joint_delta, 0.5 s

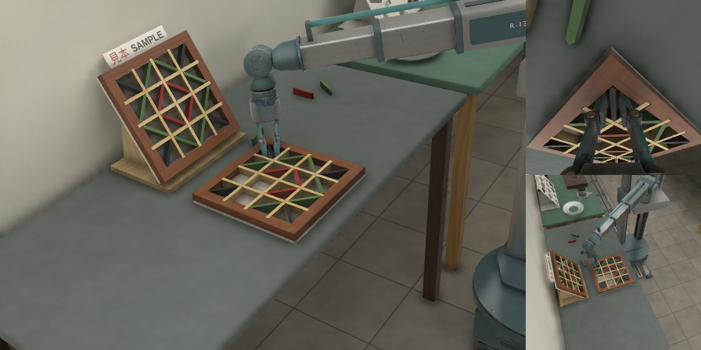R joints 57 83 155 155 12 -86 77, 501 -604 29, 14 15 -98, -71 70 1, 19. Torso joints 646. Camera 1592 309 910, -63 -54 -56, -61 79 -9

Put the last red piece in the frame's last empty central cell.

R504521498498495481490505
